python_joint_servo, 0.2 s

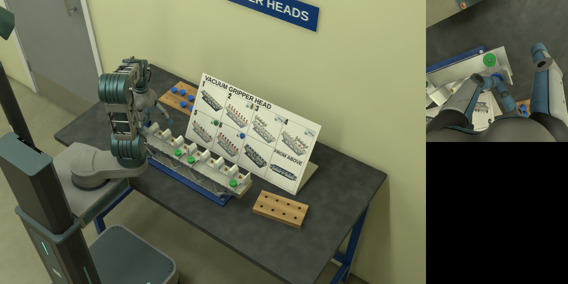R joints 49 -80 -11 133 0 58 6, 381 -1 167, 0 0 -100, 91 42 0, 0, tips 0 -6 157, 97 0 156, 0 7 157, -101 0 155. Torso joints 592. Base. Camera -648 -1170 1579, 55 44 -71, 60 -80 -3
arm.servo_j([0.863, -1.400, -0.198, 2.320, 0.005, 1.017, 0.101])
arm.gripper.move(0.000)
arm.move_thumb(0.000, -0.006, 0.157)
arm.move_index(0.097, 0.000, 0.156)
arm.move_middle(0.000, 0.007, 0.157)
arm.move_ring(-0.101, 0.000, 0.155)
torso.move(0.592)
base.move(0.000, 0.000, 0.000)

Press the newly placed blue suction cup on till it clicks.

arm.servo_j([0.861, -1.397, -0.187, 2.329, 0.004, 1.000, 0.101])
arm.move_thumb(0.000, 0.016, 0.142)
arm.move_middle(0.000, -0.027, 0.131)
arm.move_ring(-0.099, 0.000, 0.156)
